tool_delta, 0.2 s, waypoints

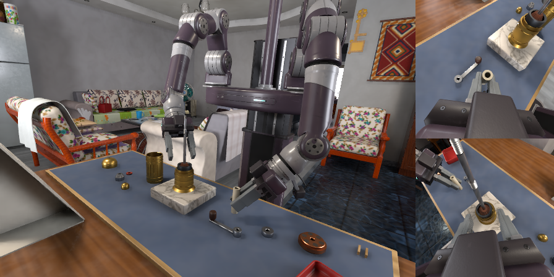R -68 208 611, 24 71 -67, -94 0 -34, 58. L 87 285 483, -71 70 5, 6 0 100, 17. Base. Camera 344, 1 25 97, 100 -5 0

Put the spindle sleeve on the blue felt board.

R512501527499500501500 L489500510500500500495
